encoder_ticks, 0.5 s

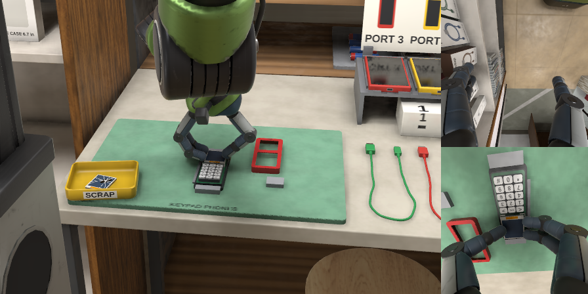R joints -24 17 65 -38 -96 -70, 529 -99 22, 1 -1 -100, -7 100 -1, 24, tips 0 -21 129, 12 20 131, -12 20 131. L joints 41 32 52 -27 -114 -45, 442 594 84, 0 0 -100, -100 0 0, 126, tips 0 75 145, 12 -74 147, -12 -74 147. Torso joints 736. Camera -428 -323 570, 86 19 -47, 21 -98 -1
1779,2242,2788,1616,957,1256,24,0,-21,129,12,20,131,-12,20,131,2512,2416,2639,1737,751,1532,126,0,75,145,12,-74,147,-12,-74,147,736

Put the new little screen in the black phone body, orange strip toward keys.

1776,2243,2783,1618,959,1261,9,0,-14,126,12,13,128,-12,13,128,2512,2416,2639,1737,751,1532,126,0,75,145,12,-74,147,-12,-74,147,736
